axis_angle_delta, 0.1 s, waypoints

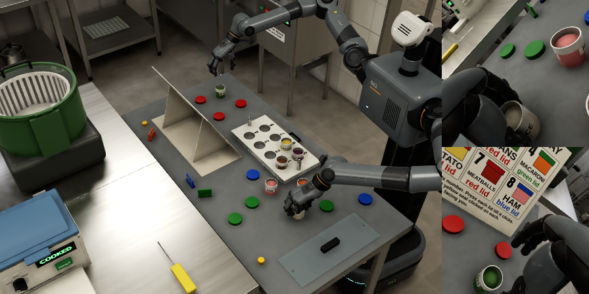R 497 -604 143, 0 0 -100, 100 0 0, 70, tips 17 3 124, 28 90 124, 6 90 125, -13 40 67. L 567 145 34, 0 0 -100, -98 21 0, 38, tips 17 -20 123, 26 -74 125, 6 -74 124, -13 -41 58. Base. Camera 1240 1019 1349, -29 -67 -68, -90 43 -3

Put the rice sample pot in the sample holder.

right position: 0.0 0.0 0.0; thumb: 0.0 0.0 0.0; index: 0.0 0.0 0.0; middle: 0.0 0.0 0.0; ring: 0.0 0.0 0.0
left position: 0.0 0.1 2.1; gripper: 2.3; thumb: 0.1 -1.3 -0.2; index: -0.1 0.8 -0.2; middle: 0.0 0.7 -0.2; ring: 0.0 -0.1 -0.2
base: -0.1 0.0 0.0
